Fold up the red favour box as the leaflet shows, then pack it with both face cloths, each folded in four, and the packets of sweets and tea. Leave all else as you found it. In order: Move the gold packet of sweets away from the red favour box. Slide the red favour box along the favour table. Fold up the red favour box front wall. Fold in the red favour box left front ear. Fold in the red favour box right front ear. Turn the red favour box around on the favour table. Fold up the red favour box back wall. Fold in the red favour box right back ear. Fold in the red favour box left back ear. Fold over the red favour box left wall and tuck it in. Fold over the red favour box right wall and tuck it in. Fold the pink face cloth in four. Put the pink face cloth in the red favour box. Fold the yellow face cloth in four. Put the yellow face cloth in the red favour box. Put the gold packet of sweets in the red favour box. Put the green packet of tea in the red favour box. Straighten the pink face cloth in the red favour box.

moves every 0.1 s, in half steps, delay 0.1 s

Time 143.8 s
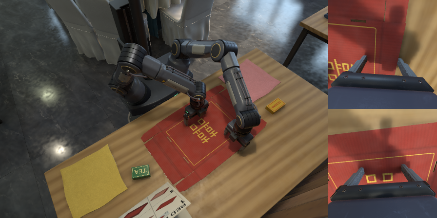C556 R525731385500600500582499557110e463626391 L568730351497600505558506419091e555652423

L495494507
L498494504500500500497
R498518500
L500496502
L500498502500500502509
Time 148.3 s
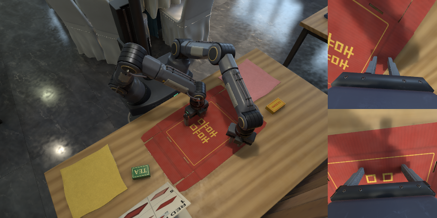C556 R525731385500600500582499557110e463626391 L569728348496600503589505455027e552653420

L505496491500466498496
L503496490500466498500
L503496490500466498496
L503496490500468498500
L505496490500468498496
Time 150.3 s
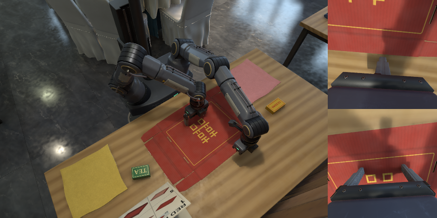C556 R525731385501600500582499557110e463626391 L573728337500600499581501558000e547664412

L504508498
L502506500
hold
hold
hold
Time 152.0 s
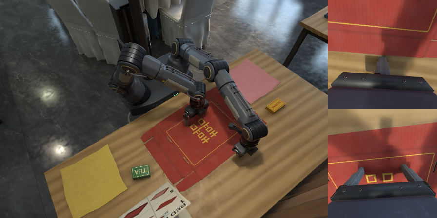C556 R525731385501600500582499557110e463626391 L573732336500600498581501558000e547668410

hold
L500500500
hold
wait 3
L498500504
hold
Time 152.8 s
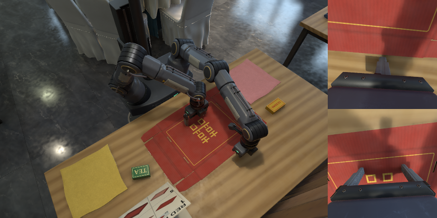C556 R525731385501600500582499557110e463626391 L574732336500600499581501558000e547668410

L497502506
L495502507
L495500509
L495502507
L495502507
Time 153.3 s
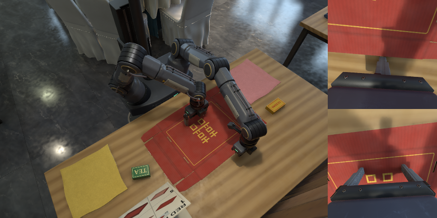C556 R525731385501600500582499557110e463626391 L573732337500600498581501558000e547665411

L495500507
L495500507
L495500507
hold
hold
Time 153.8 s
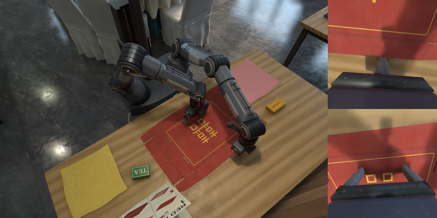C556 R525731385500600500582499557110e463626391 L573732337501600498581501558000e547663412

L495502507
hold
hold
hold
L495500507
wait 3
L495498507
L495496507
L495494507
hold
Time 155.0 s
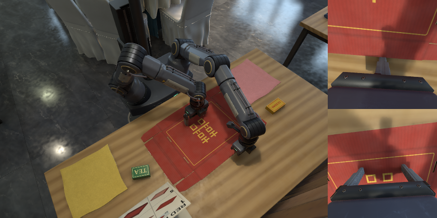C556 R525731385500600500582499557110e463626391 L573732337501600497581501558000e547662412

hold
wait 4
L495496507
L495494507
L493492509
hold
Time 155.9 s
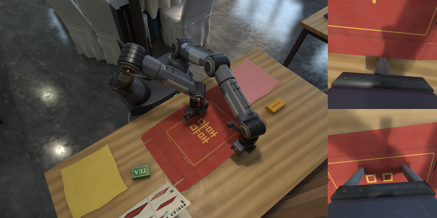C556 R525731385500600500582499557110e463626391 L572731337501600497581501558000e547662413

L493492507
L496494502
L500494502
R500518500 L500496502
hold
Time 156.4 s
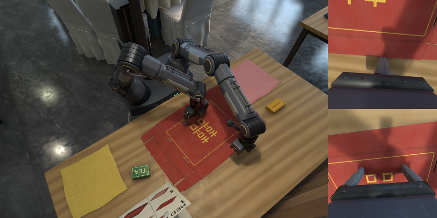C556 R525731385500600500582499557110e463626391 L572730339500600499581501558000e547661413

L500496500
hold
R500516500
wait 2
R498516502
R496516504
R491516511
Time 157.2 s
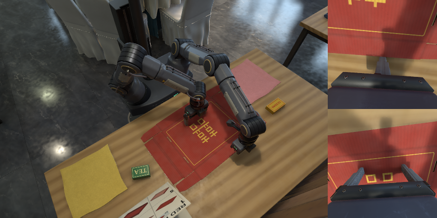C556 R525731385500600500582499557110e463626391 L572729338500600499581501558000e547661413

R487514517
R482514524
R482516524
R482516524
R482516524
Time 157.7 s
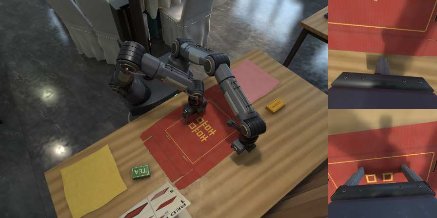C556 R524731388501600500582499557110e462624392 L572729338500600499581501558000e547661413

R480516524
R480516524
R482516522
R484516520
hold
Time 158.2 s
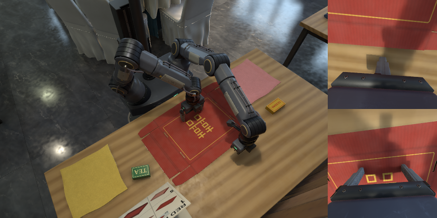C556 R521731392501600499582499557110e460623394 L572729338500600499581501558000e547661413

hold
hold
hold
R491522507
R491526507
R491530507
hold
R491532507
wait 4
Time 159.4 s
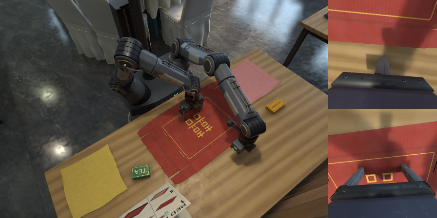C556 R520731393501600499582499557110e460622395 L572729338500600499581501558000e547661413

R491530507
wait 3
R493532507
R494532505
R496532504
R498534502
R500532500
R502532498
R504532498
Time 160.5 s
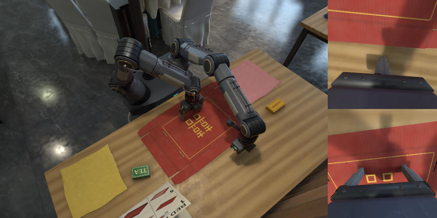C556 R520731393501600500582499557110e460623394 L572729338500600499581501558000e547661413

hold
hold
L488502501502500500500
L474504502504500502500
L466504503
L466504503502500502500
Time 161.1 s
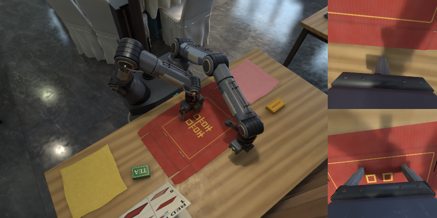C556 R520731393500600501582499557110e460623394 L569730339500600500581500558000e546661412

L466502501502500502500
L468502503502498504500
L480502504
hold
hold
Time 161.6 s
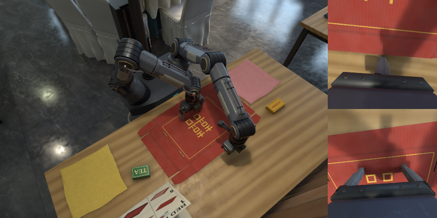C556 R520731393500600501582499557110e461623394 L561730339498600502581501559000e543658413

L502502500
hold
hold
L502502502
L502504500
L502506500
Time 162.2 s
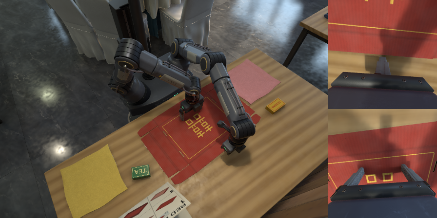C556 R520731393500600501582499557110e461623394 L561731339498600502581501559000e543658412

L502506500
L502506502
L502506500
L502506500
L502500500
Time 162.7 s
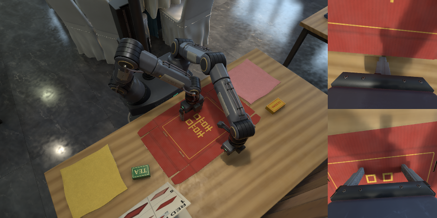C556 R520731393500600501582499557110e461623394 L561732339498600502581501559000e543659412

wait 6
L500502502
L498502504
L496504504
L497504506
L497504506
